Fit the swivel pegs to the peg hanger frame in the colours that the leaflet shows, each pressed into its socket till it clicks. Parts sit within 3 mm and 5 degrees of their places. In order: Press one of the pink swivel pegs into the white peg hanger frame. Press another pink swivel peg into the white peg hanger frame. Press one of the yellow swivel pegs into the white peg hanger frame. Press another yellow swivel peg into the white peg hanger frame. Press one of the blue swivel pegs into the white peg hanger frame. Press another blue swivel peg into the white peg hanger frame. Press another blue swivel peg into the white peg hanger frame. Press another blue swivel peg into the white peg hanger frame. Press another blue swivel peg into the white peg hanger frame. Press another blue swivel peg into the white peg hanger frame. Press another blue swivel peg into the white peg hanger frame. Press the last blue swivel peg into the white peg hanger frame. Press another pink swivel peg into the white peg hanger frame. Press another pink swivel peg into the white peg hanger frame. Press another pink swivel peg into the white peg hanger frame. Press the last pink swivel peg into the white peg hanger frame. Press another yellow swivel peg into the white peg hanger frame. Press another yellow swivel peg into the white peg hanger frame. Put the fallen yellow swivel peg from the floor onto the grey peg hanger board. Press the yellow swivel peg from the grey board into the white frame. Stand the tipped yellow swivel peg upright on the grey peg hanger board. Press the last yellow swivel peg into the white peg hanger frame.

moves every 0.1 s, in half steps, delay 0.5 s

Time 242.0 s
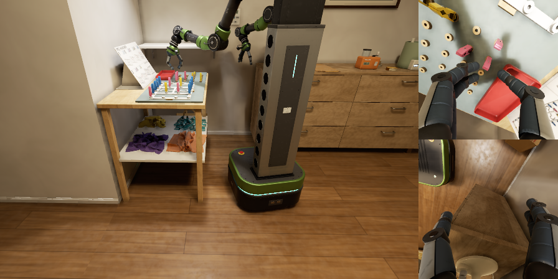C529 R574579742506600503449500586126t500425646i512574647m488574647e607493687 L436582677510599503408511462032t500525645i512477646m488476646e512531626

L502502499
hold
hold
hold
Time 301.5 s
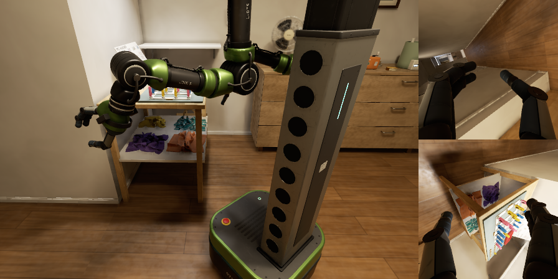C529 R502579515437573527423436495126t500425646i512574647m488574647e609540495 L415570386416550521542584467042t500530645i512471647m488471647e523540430

L503522483527456501500
L505524482529458500500
L508526483528458498500
L509526482529458500500
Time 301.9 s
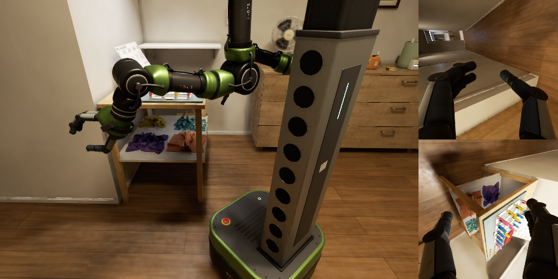C529 R502579515437573527423436495126t500425646i512574647m488574647e609540495 L413572383412547510546588489042t500530645i512471647m488471647e523540431

L513528484528458498500
L514530485528458498500
L515530487529458497500
L518532488529458497500
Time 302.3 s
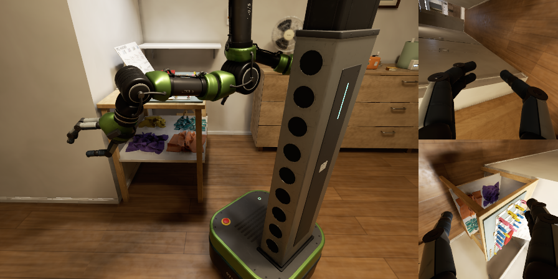C529 R502579515437573527423436495126t500425646i512574647m488574647e609540495 L413577380411546494544588517042t500530645i512471647m488471647e524540431

L519534489529458497500
L522534490528458495500
L523536491528458495500
L524536493529458492500
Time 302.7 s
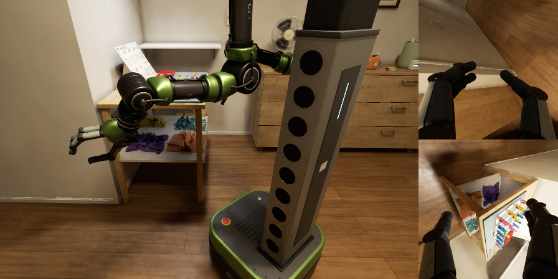C529 R502579515437573527423436495126t500425646i512574647m488574647e609540495 L415581377414548482539584538042t500530645i512471647m488471647e525540432

L527538496529458492500
L526538499530460494500
L530538501529460492500
L531538503529460492500
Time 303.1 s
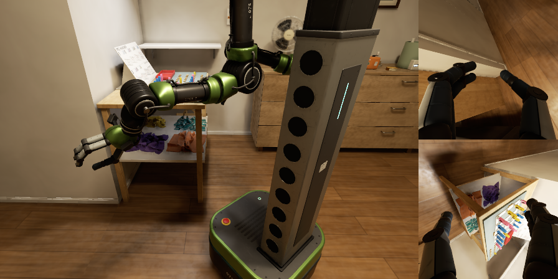C529 R502579515437573527423436495126t500425646i512574647m488574647e609540495 L418587375422555469527573562042t500530645i512471647m488471647e525540433

L532538505529460492500
L532540507529460492500
L532538512530458491500
L533538513529460490500
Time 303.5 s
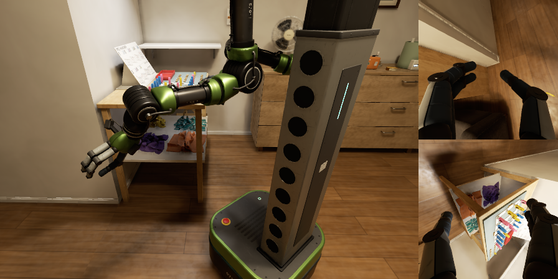C529 R502579515437573527423436495126t500425646i512574647m488574647e609540495 L422593374432563462515562577042t500530645i512471647m488471647e526540433

L534538518529460490500
L534538518529460490500
L535536519529460490500
L535536522531460488500
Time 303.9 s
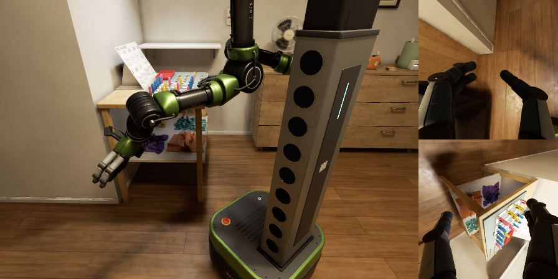C529 R502579515437573527423436495126t500425646i512574647m488574647e609540495 L427600374444572459499548587042t500530645i512471647m488471647e526539433

L536534524531460488500
L534534528530460487500
L535532529530462487500
L534532532530462487500
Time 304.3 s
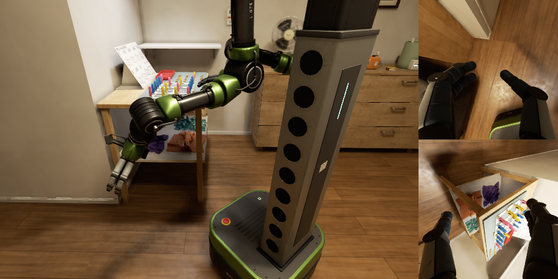C529 R502579515437573527423436495126t500425646i512574647m488574647e609540495 L433607377459583461477532592042t500530645i512471647m488471647e527539434

L534528535530462487500
L533528538530462487500
L532526539530462487500
L532524539530462487500
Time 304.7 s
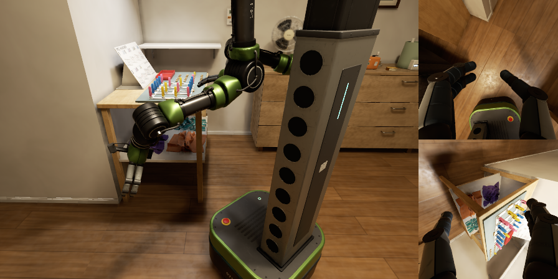C529 R502579515437573527423436495126t500425646i512574647m488574647e609540495 L438613381472590467461520590042t500530645i512471647m488471647e528539434

L529520538530464487500
L528518537525468487500
L520514530521474488500
L516510523516480491500
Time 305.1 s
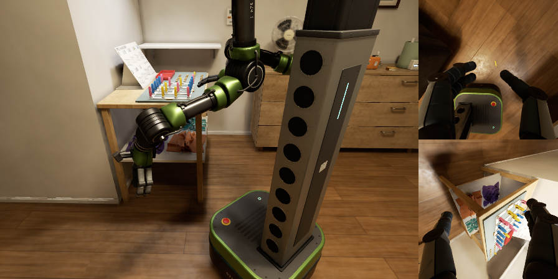C529 R502579515437573527423436495126t500425646i512574647m488574647e609540495 L445619388487597480441508580042t500530645i512471647m488471647e528539435

hold
hold
hold
hold
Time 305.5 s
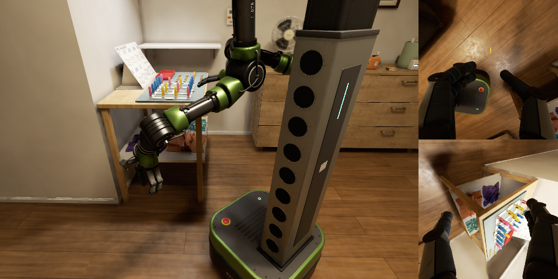C529 R502579515437573527423436495126t500425646i512574647m488574647e609540495 L449622394497600494426501567042t500530645i512471647m488471647e529539436

hold
hold
L500500500
hold
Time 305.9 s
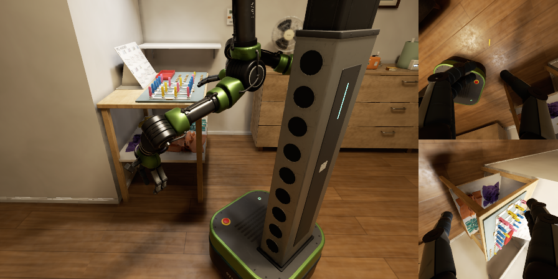C529 R502579515437573527423436495126t500425646i512574647m488574647e609540495 L451623397500600500422500562042t500530645i512471647m488471647e529539436

hold
R502502499 L502502499
R502508499e500508500 L502508499e500508500
R502516499e500518500 L502518499e500518500
R502528499e500530500 L500528500e500530500
R503538501e500542500 L500538500e500542500
R501550502e500550500 L500550500e500550500
R501560502e500554500 L502560499e499554498
R502566499e502554499 L502566499e496556498
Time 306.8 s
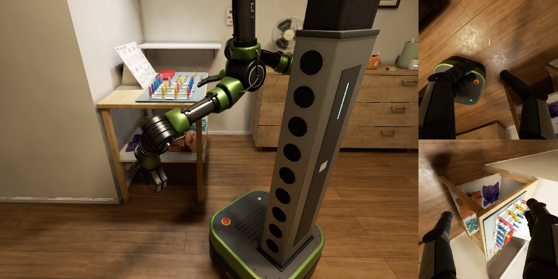C529 R502580515437573527424436495126t500425646i512574647m488574647e609540495 L451624397500600500422500562042t500530645i512471647m488471647e529539435

R502562499e500554500 L502562499e499554498
R502558499e500554500 L502556499e500554500
R502554499e500554500 L500552500e500554500
R502554499e500554500 L501554502e500554500
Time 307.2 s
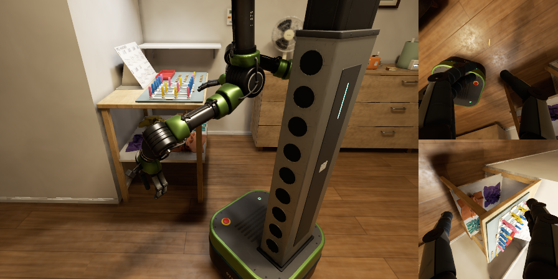C529 R502587515437573527423436495126t500425646i512574647m488574647e609549495 L451631397500600500422500562042t500530645i512471647m488471647e529547435

R502552499e500554500 L501552502e501554502
R502554499e500554500 L503554501e500554500
R503552501e500554500 L502552499e500554500
R503554501e500554500 L502554499e500554500
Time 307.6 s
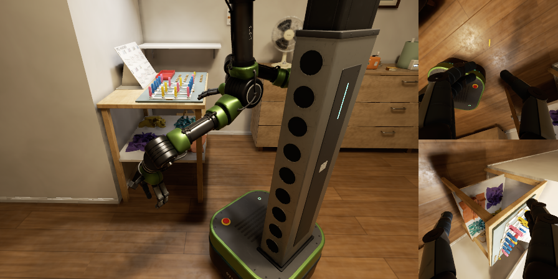C529 R502597515437573527423436495126t500425646i512574647m488574647e609557495 L451642397500600500422500562042t500530645i512471647m488471647e528556435

R501552502e500554500 L500552500e500554500
R500552500e500554500 L500550500e500554500
R500554500e500554500 L500552500e500554500
R502552499e500554500 L502552499e500554500
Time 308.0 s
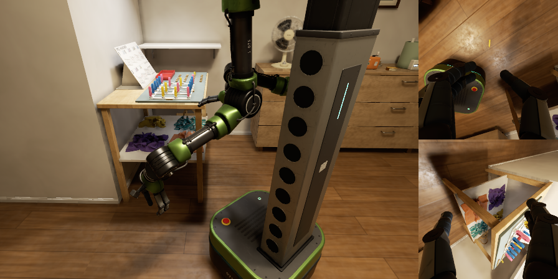C529 R502606514437573527423436495126t500425646i512574647m488574647e609566495 L451651397500600500422500562042t500530645i512471647m488471647e528565435

R502554499e500554500 L502554499e500554500
R502550499e500554500 L502552499e500554500
R502552499e500554500 L500552500e500554500
R502552499e500554500 L500552500e500554500
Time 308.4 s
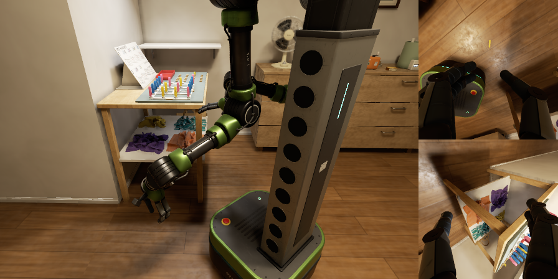C529 R502615515437573527424436495126t500425646i512574647m488574647e609575495 L451659397500600500422500562042t500530645i512471647m488471647e528574435

R500552500e500554500 L501552502e501554502
R500554500e500554500 L502554499e500554500
R501554502e500554500 L503552501e500554500
R503552501e500554500 L502552499e500554500
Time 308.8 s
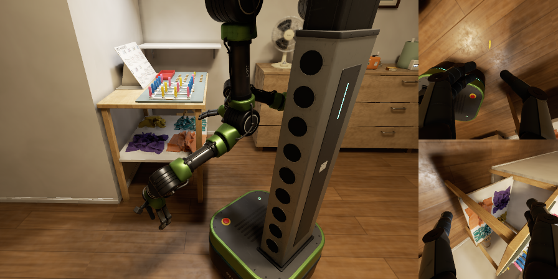C529 R502624515437573527423436495126t500425646i512574647m488574647e609584495 L451668397500600500422500562042t500530645i512471647m488471647e528583435

R502552499e500554500 L500552500e500554500
R502552499e500554500 L500552500e500554500
R502548499e500554500 L500548500e501554502
R500542500e497554499 L500540500e504554502
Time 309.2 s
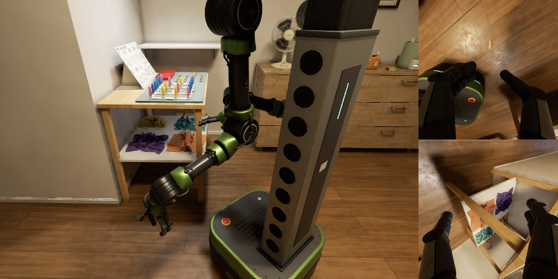C529 R502633515437573527424436495126t500425646i512574647m488574647e609593495 L451677397500600500422500562042t500530645i512471647m488471647e528592435

R500530500e497544499 L503530501e504542502
R500518500e498528501 L503520501e502528503
hold
L500504500
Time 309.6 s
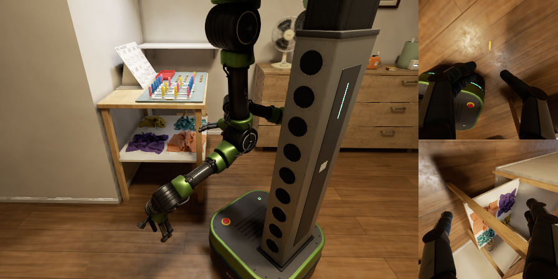C529 R502642515437573527423436495126t500425646i512574647m488574647e609602495 L451686397500600500422500562042t500530645i512471647m488471647e528601435

hold
hold
R503504501 L502502499
R503508501e500508500 L502508499e500508500
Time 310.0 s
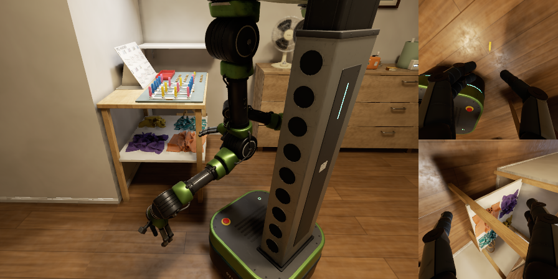C529 R502646515437573527423436495126t500425646i512574647m488574647e609607495 L451691397500600500422500562042t500530645i512471647m488471647e529606436

R503518501e500518500 L502518499e500518500
R502530499e500530500 L500528500e500530500
R500540500e500542500 L500540500e500542500
R500550500e500550500 L500550500e500550500
R500560500e500554500 L500560500e499554498
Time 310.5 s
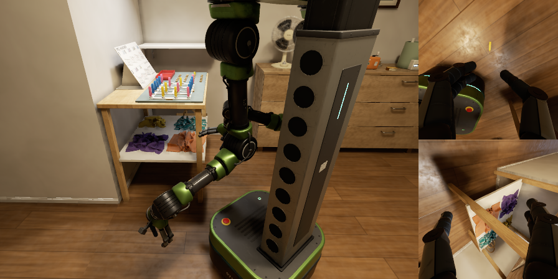C529 R502647515437573527423436495126t500425646i512574647m488574647e609608495 L451691397500600500422500562042t500530645i512471647m488471647e529607435

R502566499e503554501 L500566500e496556498
R502564499e502554499 L500562500e499554498
R502558499e502554499 L500558500e500554500
R502554499e500554500 L502554499e500554500
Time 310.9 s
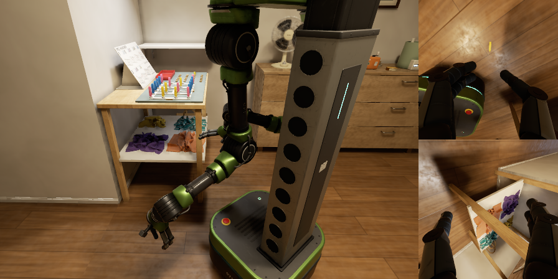C529 R502651515437573527423436495126t500425646i512574647m488574647e609612495 L451695397500600500422500562042t500530645i512471647m488471647e529610435

R502556499e500554500 L502554499e500554500
R500554500e500554500 L502552499e500554500
R500552500e500554500 L501550502e501554502
R500552500e500554500 L501552502e500554500
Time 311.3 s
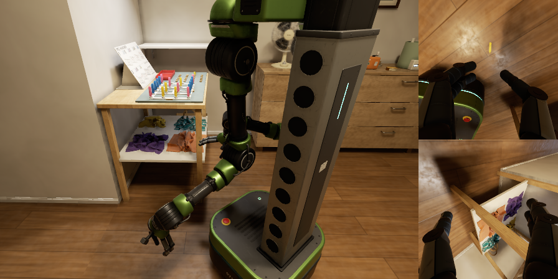C529 R502661515437573527424436495126t500425646i512574647m488574647e609620495 L451706397500600500422500562042t500530645i512471647m488471647e528619435

R501552502e500554500 L501552502e500554500
R503552501e500554500 L500552500e500554500
R502554499e500554500 L500554500e500554500
R502552499e500554500 L500554500e500554500
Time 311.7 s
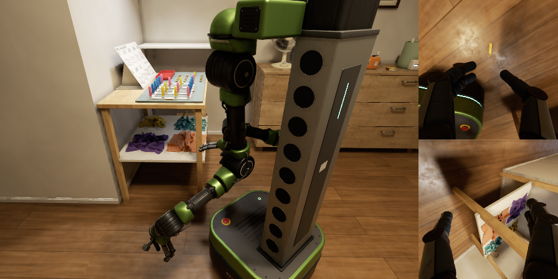C529 R502670514437573527423436495126t500425646i512574647m488574647e609629495 L451715397500600500422500562042t500530645i512471647m488471647e528628435

R500554500e500554500 L500556500e500554500
R500552500e500554500 L500552500e500554500
R500554500e500554500 L502552499e500554500
R500554500e500554500 L502552499e500554500
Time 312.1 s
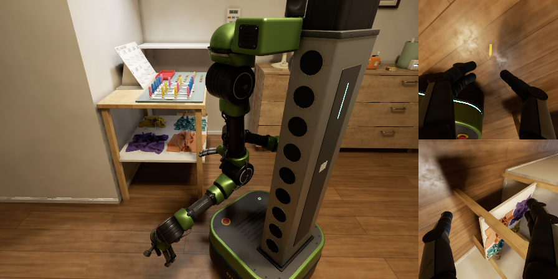C529 R502679515437573527423436495126t500425646i512574647m488574647e609638495 L451723397500600500422500562042t500530645i512471647m488471647e529637435

R502554499e500554500 L502554499e500554500
R502552499e500554500 L500554500e500554500
R502550499e500554500 L500552500e500554500
R500550500e500554500 L500550500e500554500
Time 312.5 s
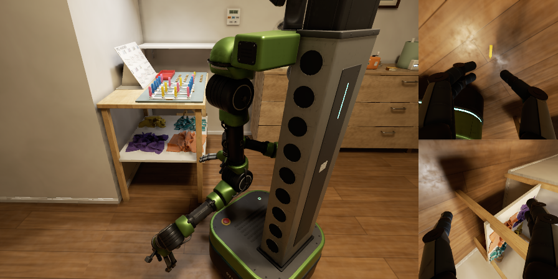C529 R502688515437573527423436495126t500425646i512574647m488574647e609647495 L451733397500600500422500562042t500530645i512471647m488471647e528646435

R500552500e500554500 L500552500e500554500
R500554500e500554500 L500554500e500554500
R501554502e500554500 L500554500e500554500
R501550502e500554500 L500548500e501554502
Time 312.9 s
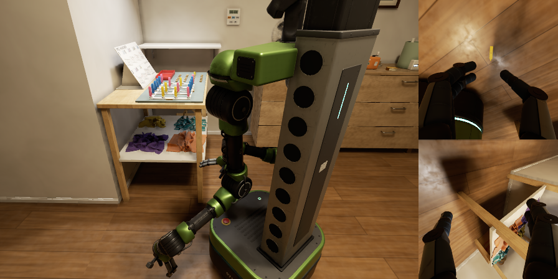C529 R502698514437573527423436495126t500425646i512574647m488574647e609658495 L451743397500600500422500562042t500530645i512471647m488471647e528657435

R500542500e498554501 L500540500e504554502
R502530499e498544501 L500530500e504542502
R502518499e498528501
hold
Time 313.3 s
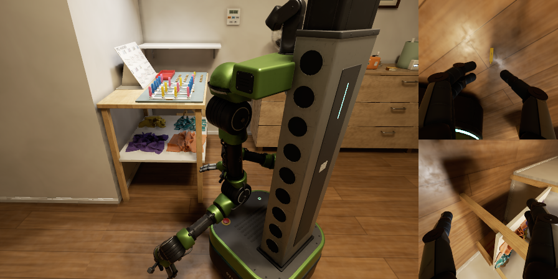C529 R502706514437573527424436495126t500425646i512574647m488574647e609665495 L451750397500600500422500562042t500530645i512471647m488471647e528664435

R500502500
hold
hold
L501514502502500499500t500495500i500505500m500505500
